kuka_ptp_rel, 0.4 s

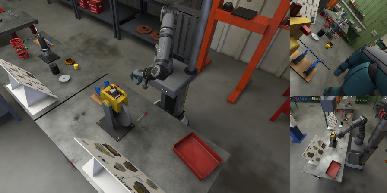R joints -53 8 -22 118 -42 90 135, 358 23 269, 0 -32 -95, -1 -95 32, 15, tips 13 20 105, 13 58 106, 6 37 62. Torso joints 530. Base. Camera 904 569 987, -51 -44 -74, -65 76 0

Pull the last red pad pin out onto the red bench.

PTP_REL {A1 5.26, A2 12.32, A3 -2.48, A4 -15.95, A5 -5.54, A6 1.60, A7 -8.88}
GRIP(15.3)
